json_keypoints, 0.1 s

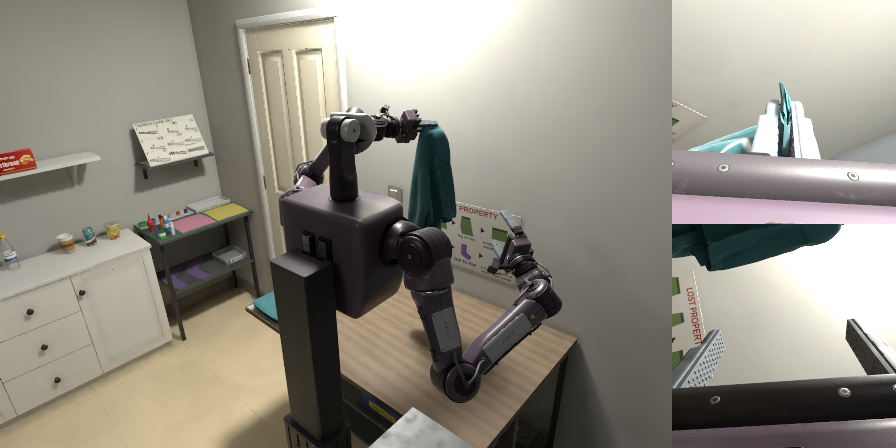R 470 -218 557, 57 75 34, -21 -28 94, 110. L 573 87 817, 90 -42 -9, -21 -61 76, 9. Base. Camera -675 -740 1100, 63 67 -39, 71 -70 -7
{"right": {"points": [401.8, -308.2, 515.3, 483.1, -200.4, 495.6, 456.4, -236.3, 617.7]}, "left": {"points": [464.4, 137.8, 827.6, 569.9, 78.8, 828.3, 575.9, 96.2, 806.5]}, "base": [0.0, 0.0, 0.000]}

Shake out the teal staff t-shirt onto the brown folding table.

{"right": {"points": [402.0, -308.3, 514.9, 483.3, -200.5, 495.1, 456.8, -236.5, 617.2]}, "left": {"points": [464.9, 137.8, 827.5, 570.7, 79.7, 827.0, 576.0, 95.0, 807.9]}, "base": [0.0, 0.1, 0.000]}
